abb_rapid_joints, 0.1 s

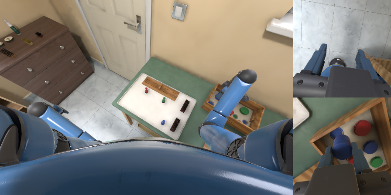R joints 35 19 102 0 -113 -70, 469 -487 155, 11 -8 -99, 58 -81 13, 41. L joints 58 1 117 0 -101 0, 299 558 116, 16 25 -95, 84 -54 0, 66. Torso joints 671. Base. Camera 94 2 817, 46 1 -89, 3 -100 0
T_ROB_R: MoveAbsJ [34.7,19.1,102.1,-0.2,-113.5,-70.5], vmax, fine, tool0;
T_ROB_R: g_MoveTo 41.3;
T_ROB_L: MoveAbsJ [57.5,0.9,117.1,0.0,-100.8,-0.4], vmax, fine, tool0;
T_ROB_L: g_MoveTo 65.7;
Set_torso [670.9];
Set_base [0.0,0.0,0.0];

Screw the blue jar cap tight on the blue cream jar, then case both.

T_ROB_R: MoveAbsJ [34.8,19.3,100.8,-0.1,-113.5,-70.2], vmax, fine, tool0;
T_ROB_R: g_MoveTo 31.3;
T_ROB_L: MoveAbsJ [57.4,0.9,117.2,-0.1,-100.8,-0.4], vmax, fine, tool0;
